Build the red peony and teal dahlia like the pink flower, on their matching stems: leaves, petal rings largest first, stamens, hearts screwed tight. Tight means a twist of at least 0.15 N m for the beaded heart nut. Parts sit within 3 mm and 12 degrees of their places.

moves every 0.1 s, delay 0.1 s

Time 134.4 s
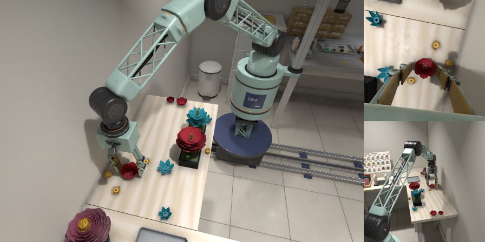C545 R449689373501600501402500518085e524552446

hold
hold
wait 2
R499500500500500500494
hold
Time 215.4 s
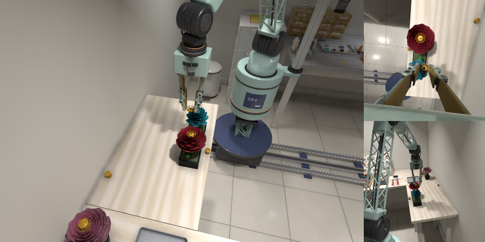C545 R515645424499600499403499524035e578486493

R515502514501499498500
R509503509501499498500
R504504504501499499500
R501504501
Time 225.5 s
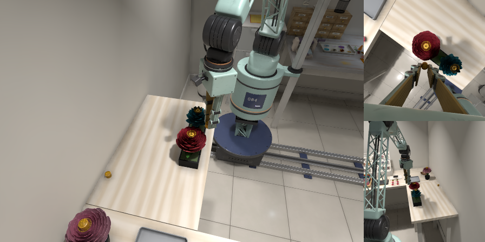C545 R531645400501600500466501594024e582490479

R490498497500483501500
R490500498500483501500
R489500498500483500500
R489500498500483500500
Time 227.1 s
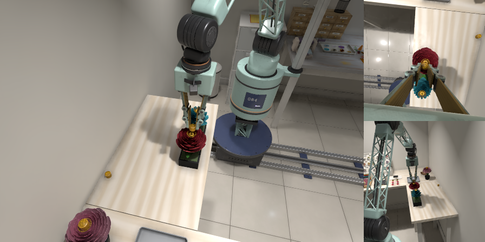C545 R513645396500600500403500524024e572496474

R499504499
R500504500500499501500
R500503500
R500502500
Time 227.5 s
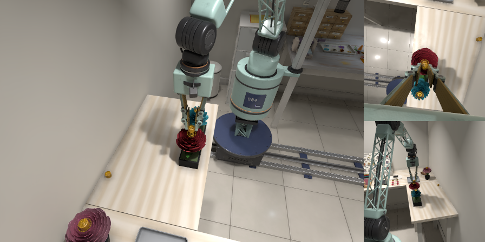C545 R513647396500600501402500521024e572496474

R500501500
hold
hold
R500501500
hold
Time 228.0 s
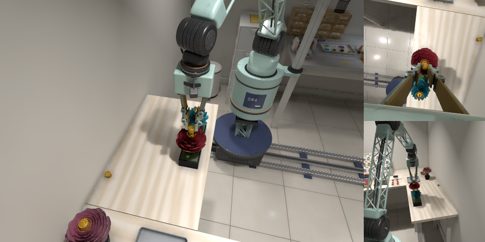C545 R513647396500600501402499521024e572496474

R500502500
R501503500
R501504500
R500504500
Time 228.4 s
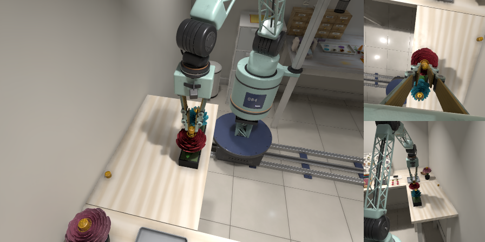C545 R513648396500600501402500522024e572497473

R500504500
R500503500
R500502500
R500502501
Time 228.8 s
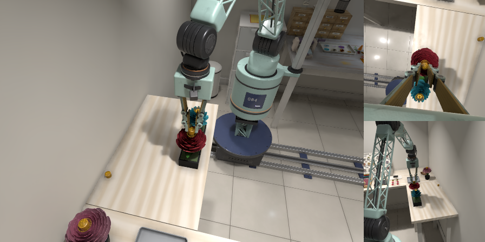C545 R513649396500600500402500521024e571497473

hold
hold
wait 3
R500501500
hold
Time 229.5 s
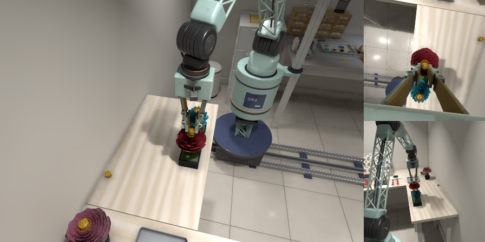C545 R513650396500600500402500521024e571497473

R500502501
R500502501
R500502501
hold
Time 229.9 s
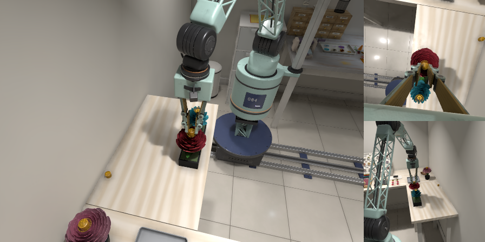C545 R513650396500600500402500521024e571497472

R500501501
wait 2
R500501501500504499500
R501501501500508499500
R501501500501513500500
R501501500501517500500
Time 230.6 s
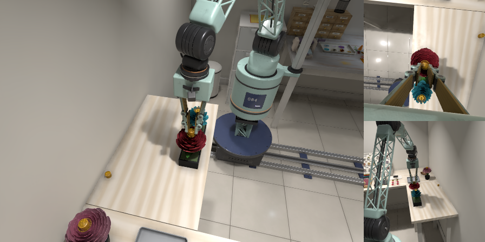C545 R513650396500600500405500533024e571497472

R501501500500519500500
R501501500499519500500
R501501500500519500500
R501501500501519499500
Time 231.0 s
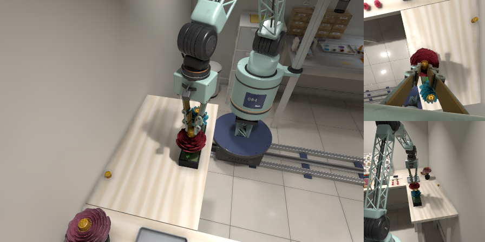C545 R514651395500600500419500558024e571497472

R501501499501519500500
R501501500500518500500
R501501500500518500500
R501501499500519500500
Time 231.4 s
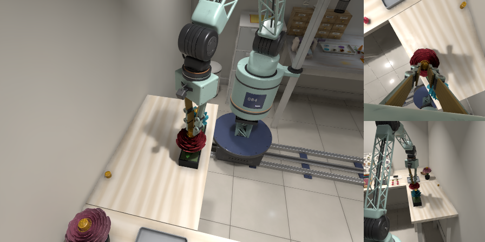C545 R515651395500600500438500578024e572497472

R501501499500519500500
R500501499500519499500
R500501499500519499500
R500501499500518500500
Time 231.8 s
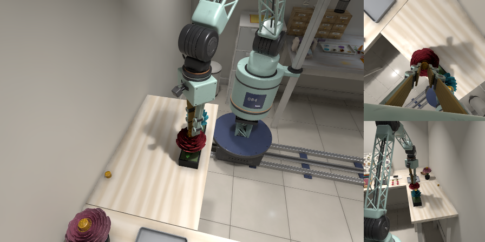C545 R515651394501600501463500593024e571498471

R500501499499518500500
R500501499500519500500
R500501499500519500500
R500501499500518500500
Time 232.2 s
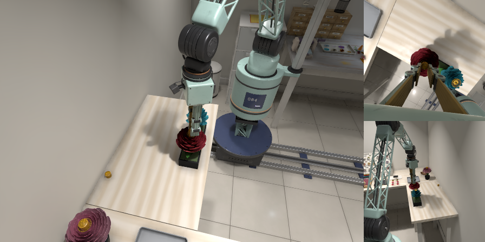C545 R516651393500600500491500600024e572498471

R500501500499518500500
R500501499500519500500
R500501499500519500500
R500501499500519499500
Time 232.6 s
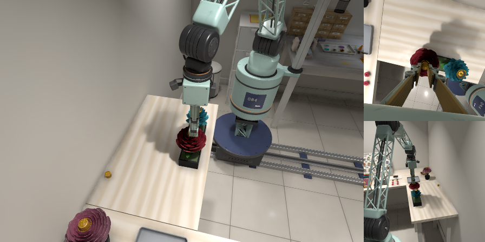C545 R516651392500600500519500598024e572498471

R499501500500519499500
R499501500500519500500
R499501500500518500500
R499501500500518500500
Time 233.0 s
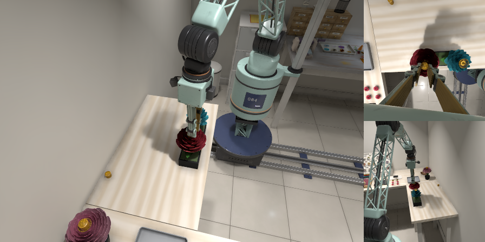C545 R515651392500600500546500589024e571498470

R499501500500519500500
R499501500500519500500
R499501500500519500500
R499501500500519500500
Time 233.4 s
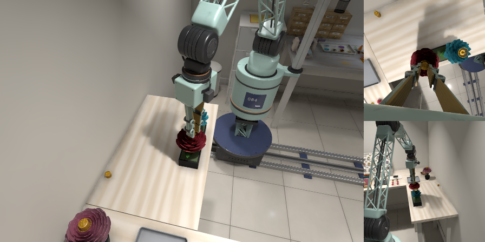C545 R515651391500600499569500572024e571499470

R499501500500519500500
R499501500500518500500
R499501500500518500500
R499501500500519500500
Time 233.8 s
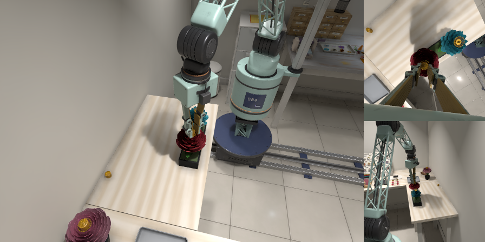C545 R514651390500600499586500550024e571499470

R499501501500519500500
R498501501500519500500
R499501501500519500500
R499501501500518500500
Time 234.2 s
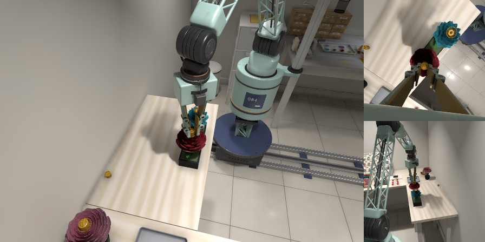C545 R513651390500600499597500523024e570499470

R499501501500518500500
R499500501500519500500
R499500501500519500500
R499500501500518500500
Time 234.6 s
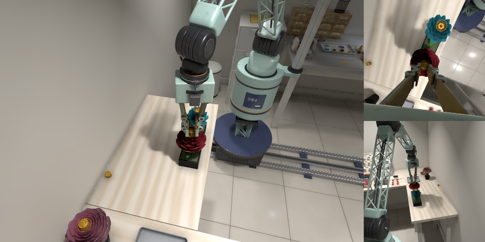C545 R513651390500600499600500495024e570499470

R499500501500515500500
R500500501500510500500
R500500501501505500500
hold
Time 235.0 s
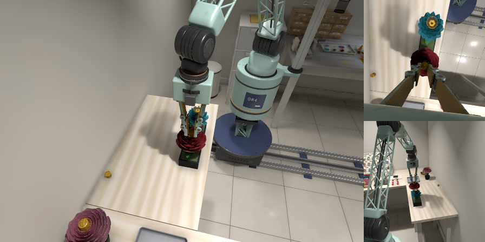C545 R512651390499600499598500479023e570499470

hold
R500500501500500500508
hold
R500500501500500500515
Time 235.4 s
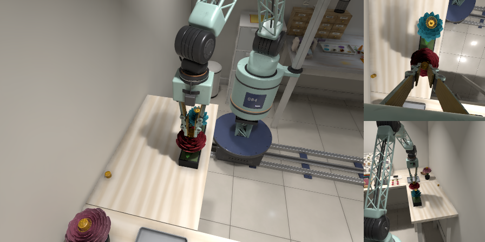C545 R512651390499600499598500479024e570499469

R500500501500500500509
R500500500
hold
hold
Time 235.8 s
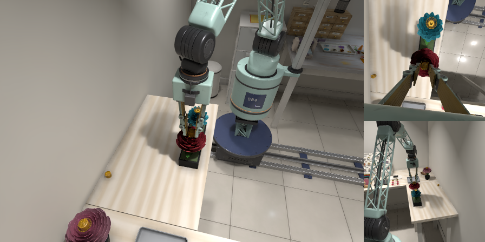C545 R512651390499600499598500479033e570499470

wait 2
R501500502
R501500503500500500506
R501500504
R500500504
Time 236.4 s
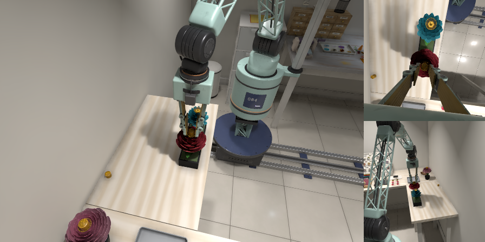C545 R512651391499600499598500479038e570499470

R500500503500500500497
hold
hold
hold
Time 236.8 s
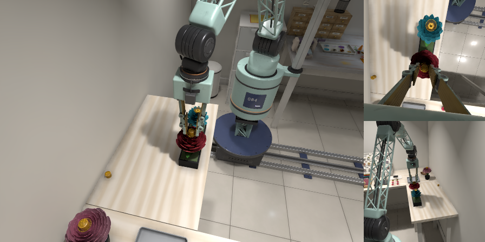C545 R512651392499600499598500479035e570498471

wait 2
R500500500500489500500
R500500501500477500500
R500500501500468500500
R500500500500462500500
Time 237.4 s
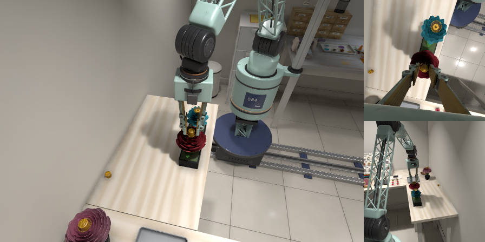C545 R513651392500600499600500502035e570498471

R500500499500460500500
R500500499500461500500
R501500500500461500500
R501500500500460500500
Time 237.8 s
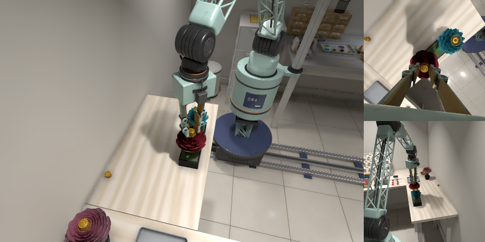C545 R513651392500600499581500558035e570498471

R500499500500460500500
R499500500500460500500
R500500500500460500500
R500500500500460500500
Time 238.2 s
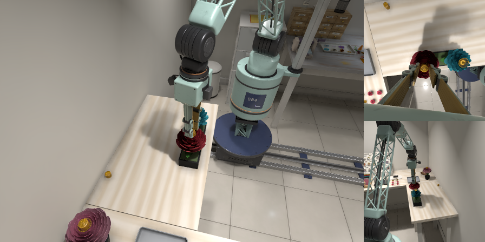C545 R513651393501600499532501595035e570498471

R500500500500461500500
R500500500500461501500
R500500500500460501500
R500500500500460500500
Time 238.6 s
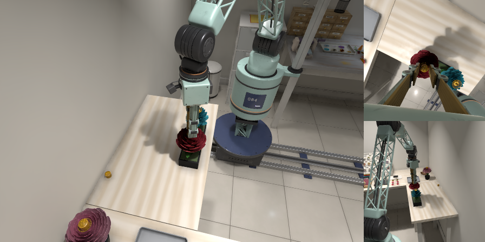C545 R513651393500600500472501596035e570498471

R500500500501461500500
R500500500501461500500
R500500500500460500500
R500501500500460500500
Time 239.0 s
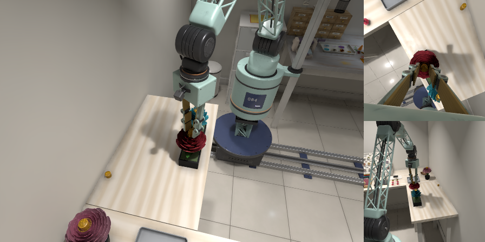C545 R513651394500600501422500562035e570499471

R500500500500461500500
R500500500500461500500
R500500500500460500500
R500500500500460500500
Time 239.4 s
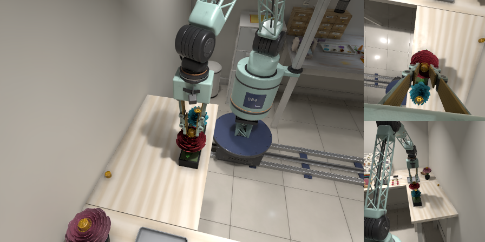C545 R512651394500600501400500506035e570499471

R500500500500461500500
R500500500500461500500
R500500500500460500500
R500500500500460500500
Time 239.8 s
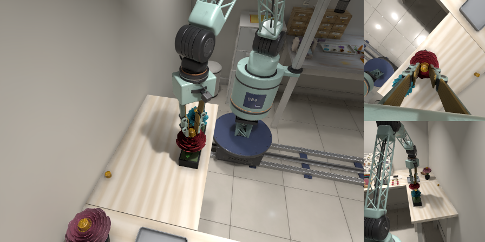C545 R512651393500600501415500448035e570499471

R500499501500460500500
R500499501500460500500
R500499500500461500500
R500500499500461500500
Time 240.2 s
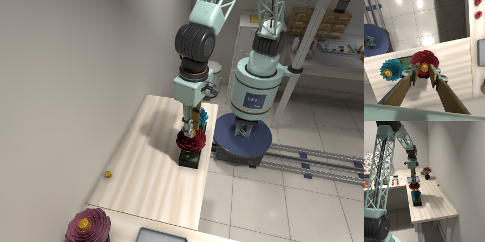C545 R512651393500600500461500408035e570499471

R500500500500460500500
R500500500500460500500
R500500500500461500500
R500501500500462500500
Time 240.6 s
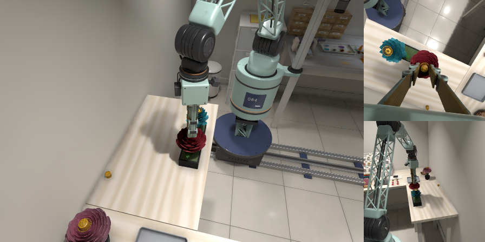C545 R512651392499600500521500402035e570499471

R500501500500467500500
R500500500500476500500
R501500500500488500500
hold
